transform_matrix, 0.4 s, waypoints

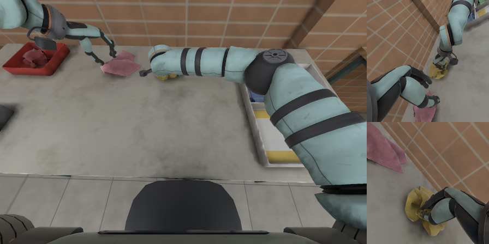R 668 90 41, 21 1 -98, 98 8 21, 1, tips 14 35 103, 18 47 105, 4 50 105. L 561 249 190, 7 -6 -100, -76 64 -9, 31, tips 13 -18 105, 18 -61 105, 4 -61 106. Base. Head 0 49. Camera 192 2 449, 46 0 -89, 0 -100 0
right matrix: -0.082 0.975 0.206 0.668 0.997 0.081 0.014 0.090 -0.003 0.206 -0.978 0.041; gripper: 0.001; thumb: 0.014 0.035 0.103; index: 0.018 0.047 0.105; middle: 0.004 0.050 0.105
left matrix: -0.644 -0.762 0.067 0.561 -0.765 0.641 -0.056 0.249 0.000 -0.088 -0.996 0.190; gripper: 0.031; thumb: 0.013 -0.018 0.105; index: 0.018 -0.061 0.105; middle: 0.004 -0.061 0.106
base: 0.000 0.000 0.000
head: 0.000 0.849

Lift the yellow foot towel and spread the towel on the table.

right matrix: -0.083 0.975 0.204 0.664 0.997 0.082 0.013 0.089 -0.004 0.205 -0.979 0.055; gripper: 0.000; thumb: 0.014 0.047 0.097; index: 0.017 0.038 0.101; middle: 0.004 0.043 0.103
left matrix: -0.644 -0.762 0.067 0.561 -0.765 0.641 -0.056 0.250 0.000 -0.087 -0.996 0.190; middle: 0.004 -0.061 0.105
